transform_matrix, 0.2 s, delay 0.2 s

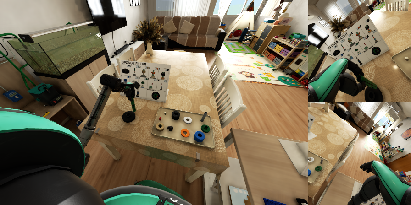R 444 -352 476, 0 0 -100, 100 0 0, 96, tips 15 -12 123, 21 106 124, 4 106 125, -13 107 122, -28 104 102. L 476 352 192, 6 0 -100, -97 -25 -6, 14, tips 15 -30 124, 24 -58 126, 7 -58 125, -10 -42 56, -22 -41 51. Base. Head 23 42. Camera 102 33 614, 64 29 -71, 39 -92 -2
right matrix: -0.001 1.000 0.002 0.444 1.000 0.001 -0.001 -0.352 -0.001 0.002 -1.000 0.476; gripper: 0.096; thumb: 0.015 -0.012 0.123; index: 0.021 0.106 0.124; middle: 0.004 0.106 0.125; ring: -0.013 0.107 0.122; little: -0.028 0.104 0.102
left matrix: 0.245 -0.968 0.058 0.476 -0.969 -0.246 0.003 0.352 0.011 -0.057 -0.998 0.192; gripper: 0.014; thumb: 0.015 -0.030 0.124; index: 0.024 -0.058 0.126; middle: 0.007 -0.058 0.125; ring: -0.010 -0.042 0.056; little: -0.022 -0.041 0.051
base: 0.000 0.000 0.000
head: 0.401 0.733

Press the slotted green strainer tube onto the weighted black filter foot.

right matrix: -0.001 1.000 0.002 0.444 1.000 0.001 -0.002 -0.352 -0.002 0.002 -1.000 0.476
left matrix: 0.286 -0.957 0.055 0.454 -0.958 -0.286 0.014 0.397 0.003 -0.056 -0.998 0.166; gripper: 0.000; thumb: 0.016 -0.043 0.120; index: 0.022 -0.051 0.123; middle: 0.006 -0.051 0.122; ring: -0.010 -0.041 0.057; little: -0.021 -0.040 0.052
head: 0.400 0.733
